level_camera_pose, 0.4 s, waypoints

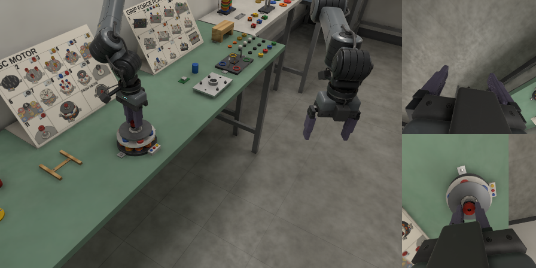R -204 691 863, 0 100 0, 79 0 -61, 29. L 354 570 674, 0 100 0, -100 0 0, 94. Base. Camera 788, 2 65 76, 100 -3 0
R449673466500600500579500439029 L588643419500600500400500500094 B500500500

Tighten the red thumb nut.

R449673466500600500511500401023 L588642419
